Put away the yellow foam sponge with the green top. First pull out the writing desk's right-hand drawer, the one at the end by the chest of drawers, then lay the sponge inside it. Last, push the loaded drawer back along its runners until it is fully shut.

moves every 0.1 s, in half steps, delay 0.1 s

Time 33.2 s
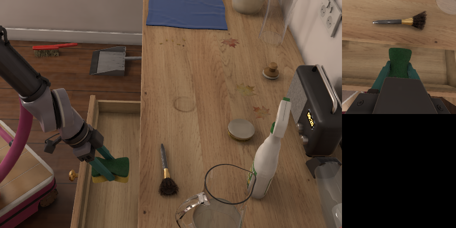C544 R479722417550587502504500400044e397584417

R498532501
R498536501
R498536501
R498536501
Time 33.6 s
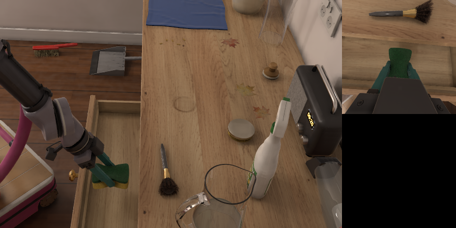C544 R479730417550587502504500400044e398591416

R499534503
R499534503
R498530501
R498526501
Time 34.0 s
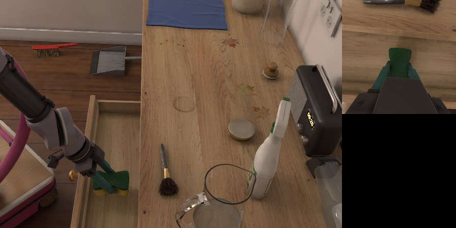C544 R479737417550587502504500400044e399598415

R498522501
R497516499
R498508501
hold
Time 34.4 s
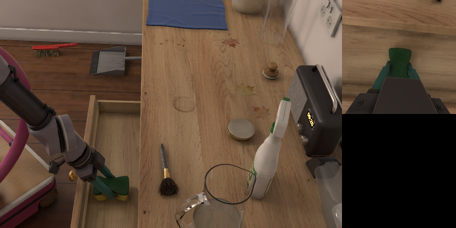C544 R479742417550587502504500400044e399602414

hold
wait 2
R497500499
R499502498
R500504500
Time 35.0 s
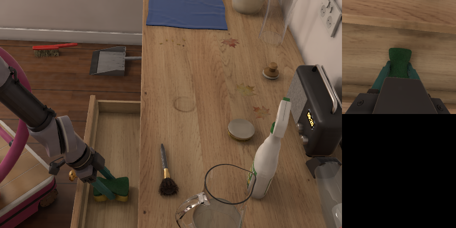C544 R479743417550587502504500400044e399603414

R498504501
R498504501
R498506501
R498506501
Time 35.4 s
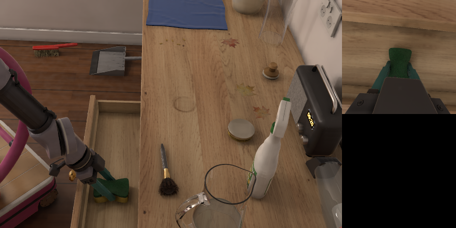C544 R479744417550587502504500400044e399604414

R498506501
R498508501
R498496501
hold
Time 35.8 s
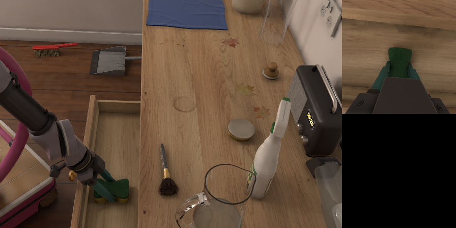C544 R479745417550587502504500400044e399605414

R498496501
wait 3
R498498501500500500536
hold
hold
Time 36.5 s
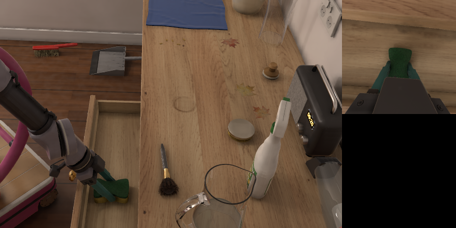C544 R479745417550587502504500400044e399605414

hold
hold
hold
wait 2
R496486502
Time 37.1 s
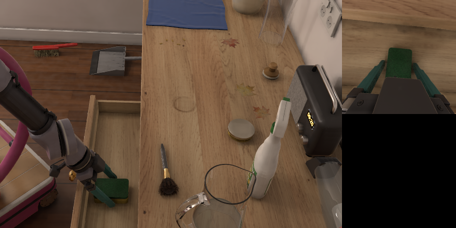C544 R479745417550587502504500400080e399605414

R496472500
R493462499
R489458501
R486454502
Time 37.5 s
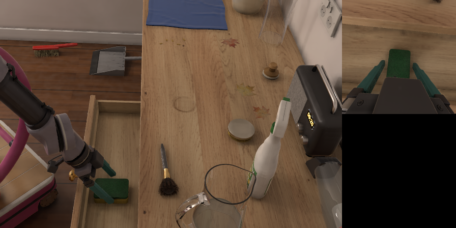C544 R478738417550587502504500400080e398598414

R484452503
R481452507500500496500
R477452508500500491500
R471452505501500488500
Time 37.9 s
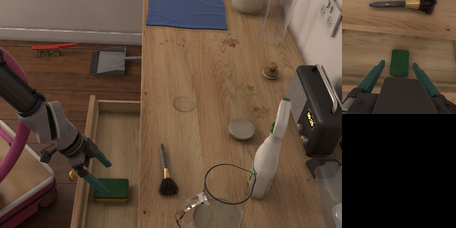C544 R475730418551586502504500400080e395592414

R469454505500498487500
R464458508501498484500
R461462511501500484500
R459470511501500484500
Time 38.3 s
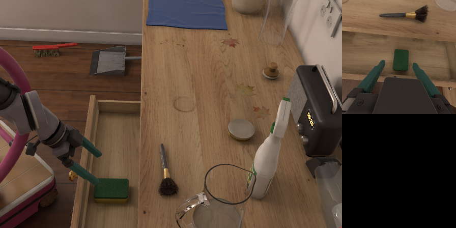C544 R467720420561579503504500400080e374589407

R459476512501500484500
R457484511501500484500
R458490513501500484500
R459498512501500484500e401560487
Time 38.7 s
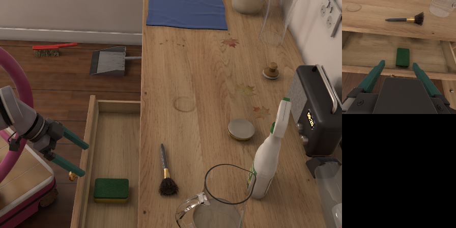C544 R458717423569572503504500400080e355595403

R461504511501500484500
R464514512500500485500
R470520512500500485500
R476526509501500484500
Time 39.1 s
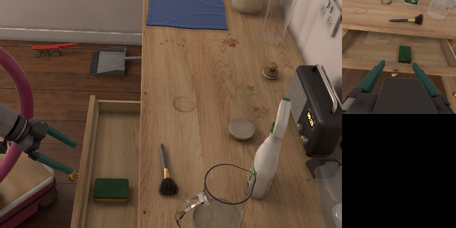C544 R451720425577564503504500400080e336610403

R477530508501500484500
R484536508500500487500
R488542508501500488500
R494544507501500488500
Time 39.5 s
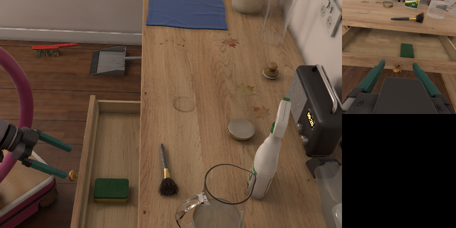C544 R448728427583556504504500400080e322630406

R498544505499500489500
R503544505498500492500
R506542504499500494500
R507538501
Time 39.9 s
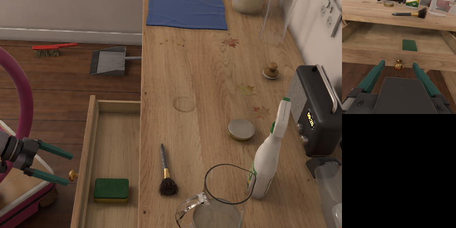C544 R448737427586551503504499400080e316648413

R504532500
R503516501
hold
R498498501
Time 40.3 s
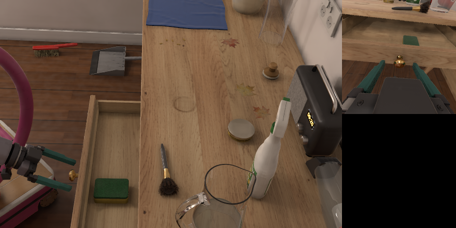C544 R449742427586550503504499400080e316653415

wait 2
R503498501
R509498500
R513498500
R513498500
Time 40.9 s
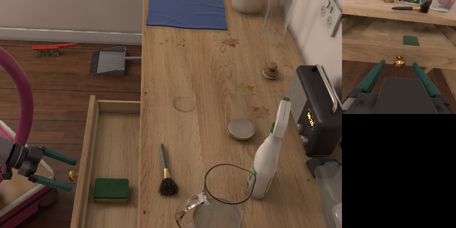C544 R451742427586550503504499400080e318653414

R513496500
R515496500
R518498500
R521498501
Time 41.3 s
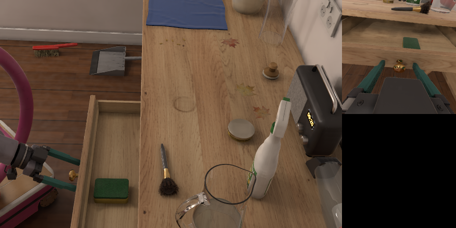C544 R453742427586550503504499400080e321653413

R528498503
R535498504
R535498504e530512497
R537498503e530512497
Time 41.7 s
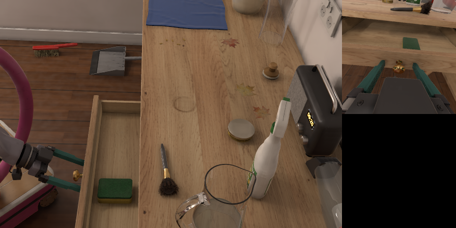C544 R458742427586551503504499400080e326653411

R537498503e533508496
R538498502e537504494
R538498502e538504496
R538498502e538504496
